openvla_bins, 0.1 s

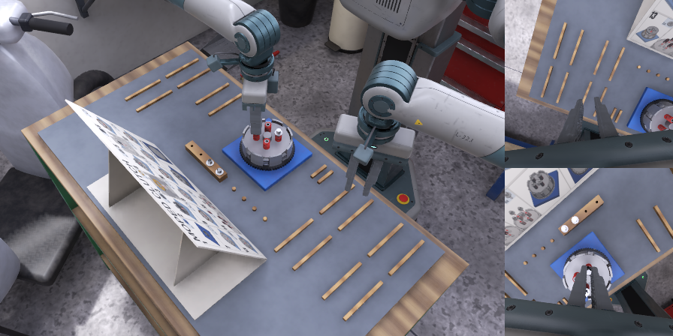R 9 -96 1056, 1 59 81, 9 -80 59, 9. L 209 35 902, 1 59 81, -95 -25 19, 24. Camera 909, -1 -59 -81

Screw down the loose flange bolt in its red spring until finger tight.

128 129 128 127 154 162 0 128 128 128 128 128 128 47
